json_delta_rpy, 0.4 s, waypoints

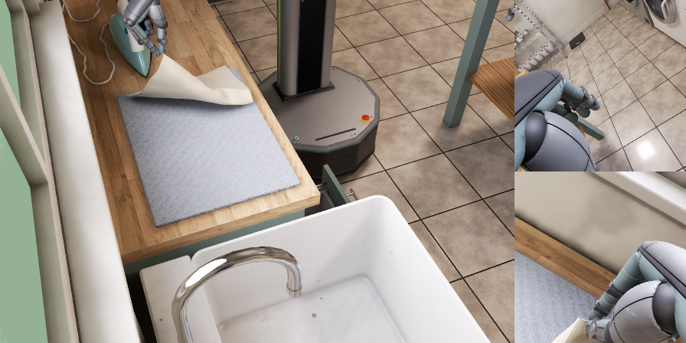R 547 -705 1081, 20 16 -97, 8 -99 -14, 0, tips 18 46 149, 20 61 149, 7 54 74, -12 51 67, -26 50 61. L 729 265 1006, 0 0 -100, -100 0 0, 114, tips 18 13 147, 25 -124 148, 5 -124 149, -15 -125 145, -33 -123 122. Camera 1721 -848 1879, -64 21 -73, 34 94 -3

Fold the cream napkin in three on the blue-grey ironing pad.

{"right": {"position": {"x": -3.2, "y": 16.9, "z": 33.1}, "rotation": {"roll": -2.8, "pitch": -0.3, "yaw": 0.0}, "thumb": {"thumb_x": 1.8, "thumb_y": 12.8, "thumb_z": -3.6}, "index": {"index_x": 1.5, "index_y": -10.6, "index_z": -3.5}, "middle": {"middle_x": 0.0, "middle_y": 0.0, "middle_z": -0.1}, "ring": {"ring_x": -0.3, "ring_y": 0.4, "ring_z": -0.2}, "little": {"little_x": 0.5, "little_y": 0.0, "little_z": -0.1}}, "left": {"position": {"x": 0.0, "y": 0.0, "z": -0.1}}}
